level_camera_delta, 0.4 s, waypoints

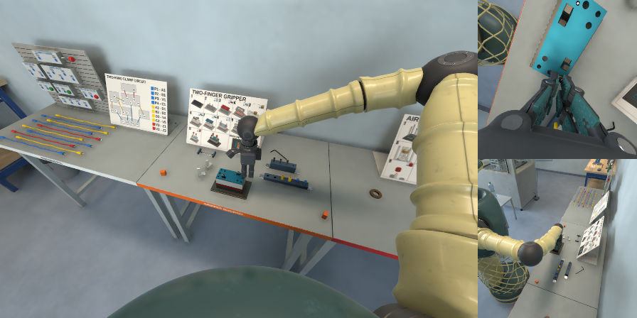R 38 608 520, 1 100 0, 9 0 100, 8. Base. Head -6 45. Camera 706, 0 71 70, 100 0 0

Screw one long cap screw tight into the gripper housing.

R497500492500560500493 B500500500
